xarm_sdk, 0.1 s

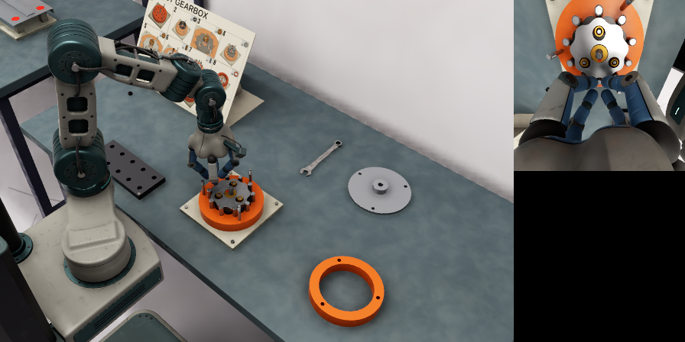R 403 -16 956, 1 0 -100, -71 71 -1, 15, tips 0 -17 157, 18 0 157, 0 18 157, -17 0 157. Base. Camera -242 -740 1966, 52 46 -72, 67 -74 0
arm.set_servo_cartesian([403.4, -16.0, 956.2, -179.7, 0.3, -135.0])
arm.set_gripper_position(81)
arm.move_thumb(0.0, -16.8, 157.4)
arm.move_index(17.7, 0.0, 157.2)
arm.move_middle(0.0, 17.6, 157.3)
arm.move_ring(-16.9, 0.0, 157.2)
base.move(0.0, 0.0, 0.0)

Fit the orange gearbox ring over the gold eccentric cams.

arm.set_servo_cartesian([404.0, -16.6, 977.4, -179.8, 0.2, -135.0])
arm.set_gripper_position(83)
arm.move_thumb(0.0, -16.9, 157.4)
arm.move_index(17.4, 0.0, 157.3)
arm.move_middle(0.0, 17.1, 157.3)
arm.move_ring(-17.5, 0.0, 157.2)
base.move(0.1, 0.0, 0.0)
